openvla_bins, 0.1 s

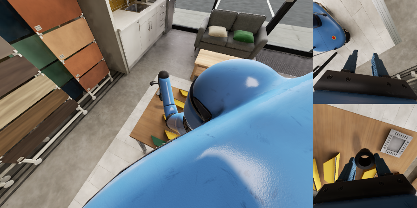R 49 -72 906, 0 55 84, 0 -84 55, 52. L -440 763 487, 0 55 84, -95 27 -18, 40. Base. Camera 854, 0 -54 -84

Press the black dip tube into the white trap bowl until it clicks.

138 118 129 128 131 131 114 128 128 128 128 128 128 109 128 128 128
